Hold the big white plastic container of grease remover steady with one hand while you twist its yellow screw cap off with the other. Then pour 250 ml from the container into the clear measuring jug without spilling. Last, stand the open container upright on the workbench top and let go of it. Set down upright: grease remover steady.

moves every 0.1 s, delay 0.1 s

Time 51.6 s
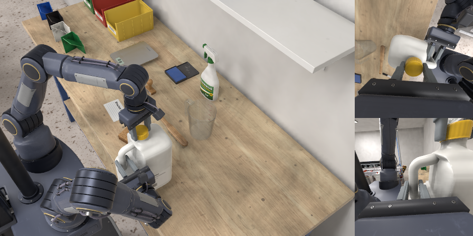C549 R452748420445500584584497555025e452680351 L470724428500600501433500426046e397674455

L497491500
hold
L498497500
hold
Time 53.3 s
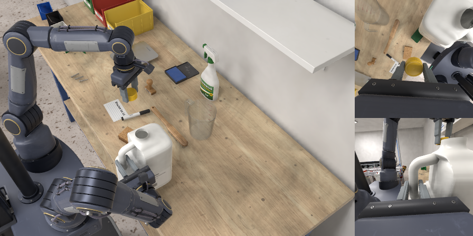C549 R452748420445500584583497555025e452679351 L457725473500600500452500412046e378666479

L485526550500494500500
L486527549500494500500
L486529549501494500500
L486530548500494500500
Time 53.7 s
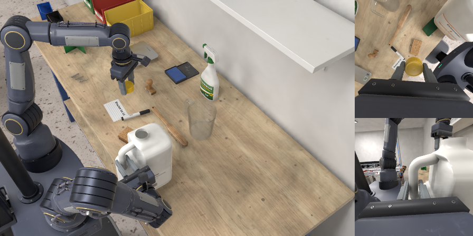C549 R452748420445500584583497555025e452679351 L452736494499600500460499408046e374667485

L487531546500495499500
L487532547500494499500
L487532546501494500500
L487534545501494500500
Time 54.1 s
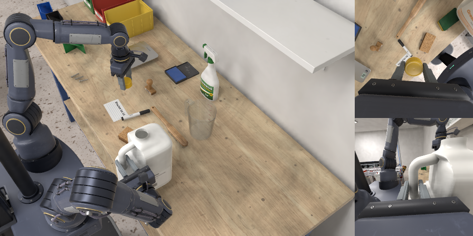C549 R452748420445500584583497555025e452679351 L447749513500600499468499405046e376668490

L488536544500494500500
L488537544500494499500
L488536542501494499500
L488538541501494500500
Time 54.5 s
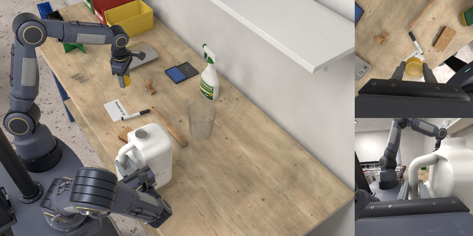C549 R452748420445500584583497555025e452679351 L442764531500600500476500403046e381673497

L489539539500493500500
L490541540500493500500
L490542537501493499500
L491543533501492499500
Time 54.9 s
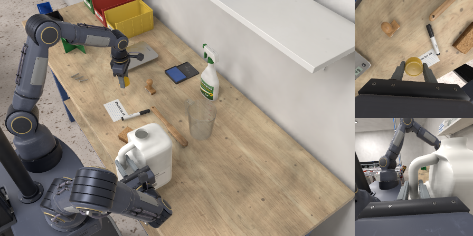C549 R452748420445500584584497555025e452679351 L438781547499600500485499401046e389681506

L492543527500491499500
L494541521500491500500
L496534513501493500500
R499496501502500499500 L498526505501495499500
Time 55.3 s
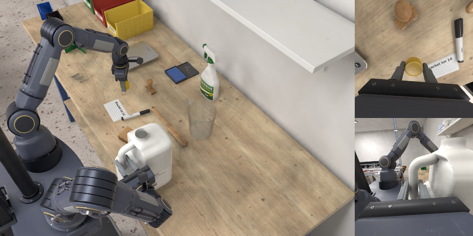C549 R452748420445500584583497555025e452679351 L435799558499600499497499400046e396690514

R503490510502501503500 L498521501
R507483521501503507500 L498517500500499500524
R512478532500506511500 L499510500
R513476537499507513500
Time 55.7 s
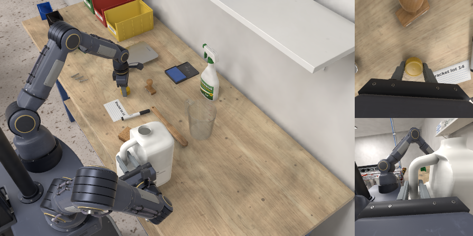C549 R454745426447497585585506553025e452679353 L435807559499600500501500400046e399694516

R514476542498507515500
R515478543498507515500
R515480544498508516500
R516481545498508516500 L499497500
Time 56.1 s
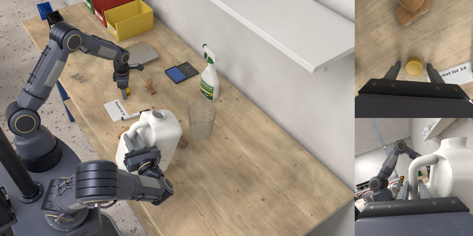C549 R460737443458491590585529543025e454679357 L435807559500600500501500400070e399694516

R515483545498507516500e512504509 L499485500
R516484546498507516500e514505510 L499474499499499499500
R516486545498508517500e515506512 L498473495497496498500
R516488544497508517500e514505514 L497481492494492498500
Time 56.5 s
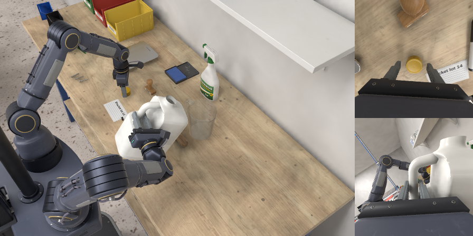C549 R467731462470487594579552533025e460681362 L435801559501600499502499400070e395690514

R516489542497507517500e513505515 L498489490491489497500
R516490542497507517500e513505516 L498493489488486496500
R517490541497508517500e512505517 L499494488487485495500
R516491539497508518500e511503517 L501493489488486495500
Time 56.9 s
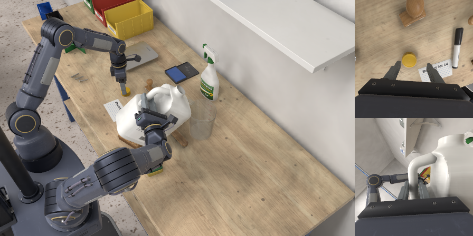C549 R473728479483486598567571522024e465683369 L435797554506599486518485403070e391689516

R516491536497507518500e510504518 L502492489488486495500
R516493532496507518500e508504516 L503492490488486495500
R517492530496507518500e506503514 L504492491488486494500
R516492527497507518500e505502513 L506492492488486493500
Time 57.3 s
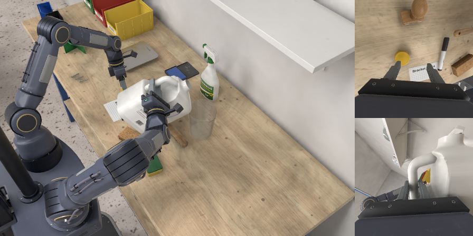C549 R480727494496490599549586511024e468685376 L436794551518594472535468412070e387689519

R517492524497507519500 L506492494488486493500
R516492520497507519500 L507492495488486494500
R515491514497506518500 L508491496489486493500
R514491508499504518500 L508491498488486493500
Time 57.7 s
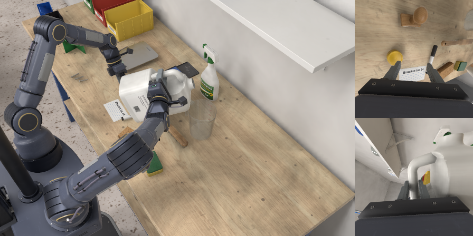C549 R487725504508495600527596502024e469686380 L439791549533587462548450427070e383690522

R513491502501502518500 L508491500488486492500
R513492499502501519500 L509492501488487492500
R513492497502501518500 L509492502489487492500e489507511
R513493497502501518500 L508492504490487492500
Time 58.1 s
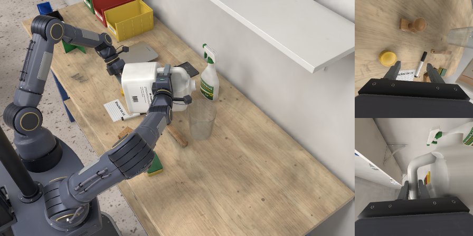C549 R492723505511499599503600501024e471687378 L443788549550575457553434447070e379692526

R511494497502500514500 L506493505492489493500
R509495498503500512500 L505494504493492494500
R506496498502501508500 L503497502496495496500
hold
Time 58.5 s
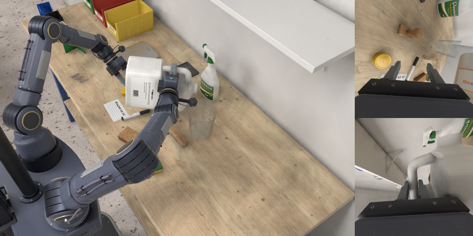C549 R497722505511499599486599503024e473690377 L446785551562565457553424463070e376694529

R499496499500500503500
R499497498500499504500
hold
hold
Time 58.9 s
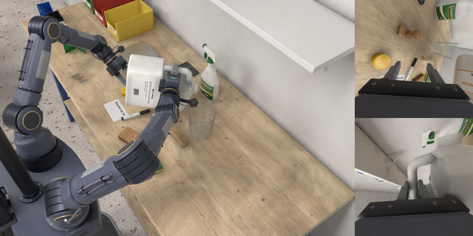C549 R497722505511500599483599502024e474690376 L446786551563564457553424464070e376694529

hold
R498497499501500503500
R498497499 L499498498
hold
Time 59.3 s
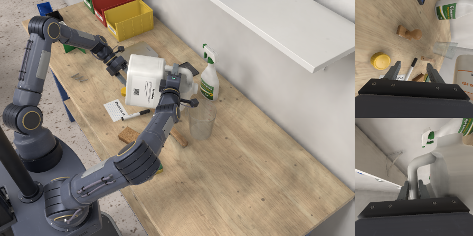C549 R497722505511500599483599502024e474690376 L446786551563564457553424464070e376694529

L499498498
hold
hold
R502501494501500507500
R506505489501500511500
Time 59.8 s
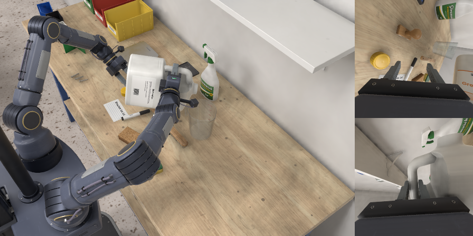C549 R497722505511500599483598502024e474691376 L446785551563564457553424463070e376694528

R509508489502500512500
R511508494502501512500
R511506498502501512500
R510504498502500512500
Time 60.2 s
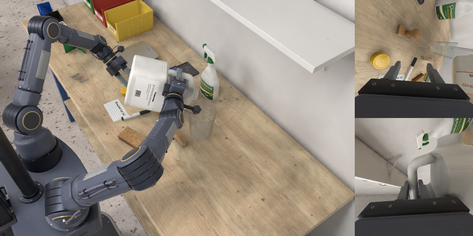C549 R501726502511500599470595504024e476693374 L446785551563565457553424463070e376694528

R505500498502500508500
hold
R498496499
hold
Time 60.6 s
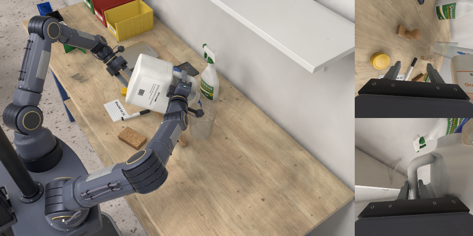C549 R504728501511500599462592504024e478696373 L446785551563565457553424463070e376694528

hold
hold
hold
hold
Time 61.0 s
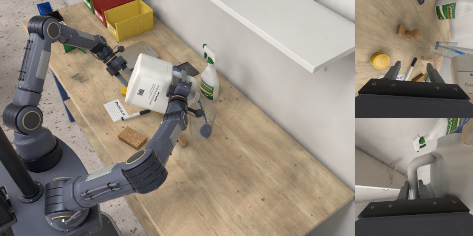C549 R504728501511500599462592504024e478696373 L446785551563565457553424463070e376694528

hold
hold
hold
hold
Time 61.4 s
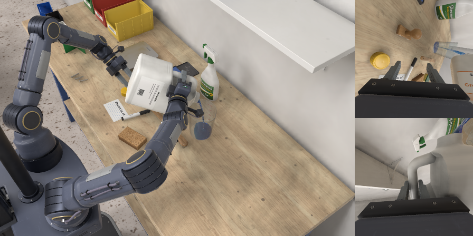C549 R504728501511500599462592504024e478696373 L446785551563565457553424463070e376694528

hold
hold
hold
hold
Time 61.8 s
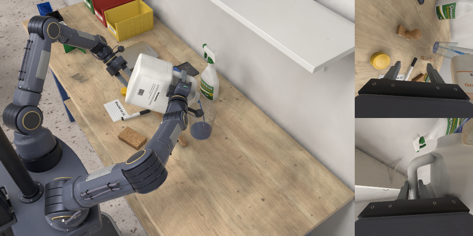C549 R504728501511500599462592504024e478696373 L446785551563565457553424463070e376694529

hold
R498498498
hold
hold
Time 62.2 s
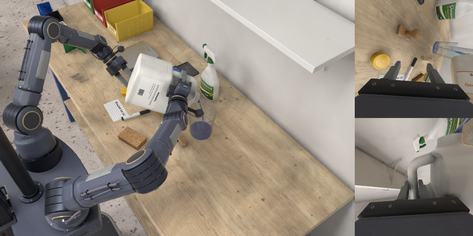C549 R504728501511500599462592504024e478696373 L446785551563564457553424463070e376694528

hold
hold
hold
hold
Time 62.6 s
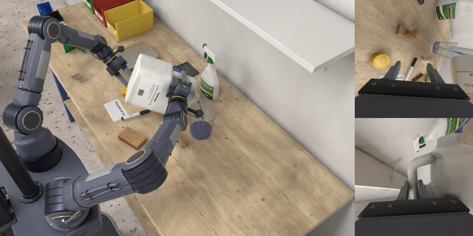C549 R504728501511500599462592504024e478696373 L446785551563565457553424463070e376694528

hold
hold
hold
hold
